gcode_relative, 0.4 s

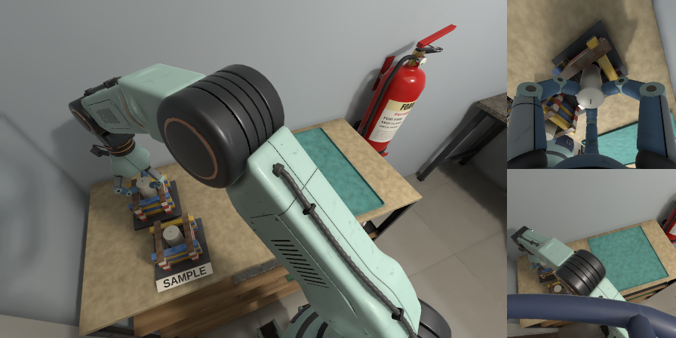R 500 330 1007, 0 1 -100, 42 -91 -1, 34, tips 0 -26 132, 21 12 132, -21 12 132. Base. Head -22 51. Camera 43 182 1533, 59 -23 -77, -37 -93 0

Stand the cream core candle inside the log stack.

G91 G1 X0.5 Y0.8 Z-14.8 A0.0 B0.0 C0.0 S19.2
